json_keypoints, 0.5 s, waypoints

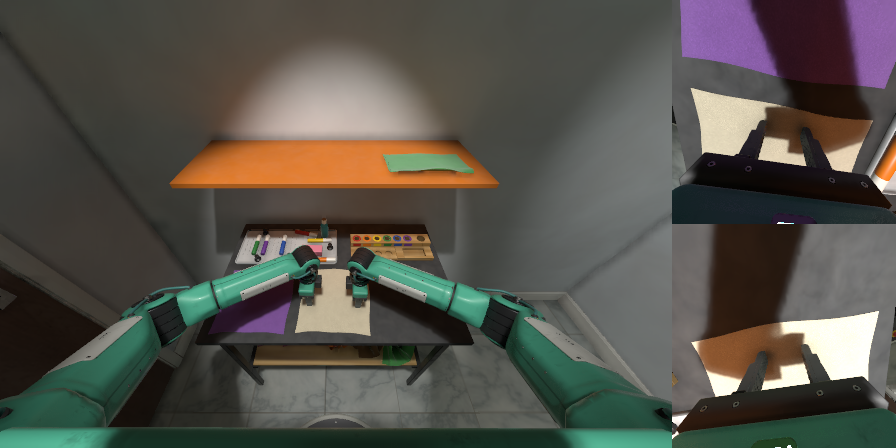R 555 -78 13, 0 -1 -100, -100 3 0, 50. L 560 95 16, 0 0 -100, 100 -4 0, 50. Base. Head 0 43. Camera 139 0 771, 73 0 -68, 0 -100 0
{"right": {"points": [555.1, -77.6, 133.3, 589.9, -79.4, 13.2, 519.8, -77.0, 13.4]}, "left": {"points": [560.9, 94.1, 135.8, 595.4, 93.3, 15.7, 525.5, 95.9, 16.0]}, "base": [0.0, 0.0, 0.000], "head": [0.002, 0.749]}

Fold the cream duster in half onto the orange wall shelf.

{"right": {"points": [554.7, -77.5, 130.5, 589.7, -79.3, 10.5, 519.6, -76.8, 10.6]}, "left": {"points": [559.6, 93.6, 130.4, 594.4, 92.7, 10.4, 524.5, 95.3, 10.5]}, "head": [0.005, 0.749]}
